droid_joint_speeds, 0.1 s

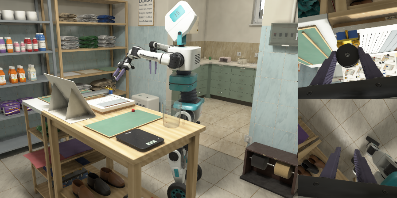R joints 94 46 -79 115 -81 102 138, 392 -182 181, 0 0 -100, -92 -39 0, 34. L joints 100 1 -109 62 71 -105 125, 600 162 163, 26 66 -70, -93 36 -1, 53. Torso joints 409. Base. Camera -547 1997 572, 40 -88 -26, -91 -41 1

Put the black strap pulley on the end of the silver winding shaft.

[-0.02, 0.03, 0.00, 0.04, -0.01, -0.02, 0.01, 0.73, -0.02, 0.01, 0.00, 0.04, -0.01, -0.01, 0.04, 0.63, 0.001, 0.005, -0.003, 0.00]
